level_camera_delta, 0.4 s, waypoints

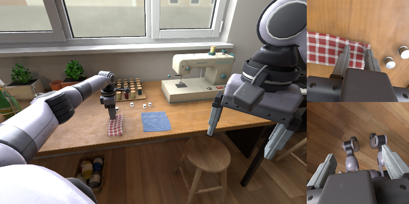R 174 214 209, 0 100 0, 82 0 -57, 94. L -215 455 611, 0 100 0, -18 0 98, 32. Camera 1229, 0 52 85, 100 0 0

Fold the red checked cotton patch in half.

R500500500 L498506499500500500500
